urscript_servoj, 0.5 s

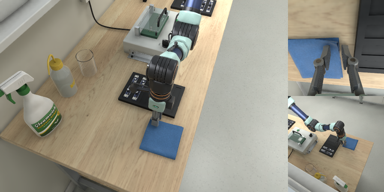R joints 26 34 82 0 -109 91, 488 -239 23, 10 -5 -99, -89 45 -12, 23. Torso joints 288. Base. Camera 875 -313 703, -59 4 -81, 9 100 -1
servoj([0.4549, 0.5892, 1.4296, -0.0010, -1.9019, 1.5809])
rq_move(195)
set_torso([0.288])
set_base([0.000, 0.000, 0.0000])

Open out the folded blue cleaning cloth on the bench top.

servoj([0.4548, 0.6092, 1.3904, -0.0009, -1.8839, 1.5810])
rq_move(241)
set_base([0.000, 0.000, -0.0004])
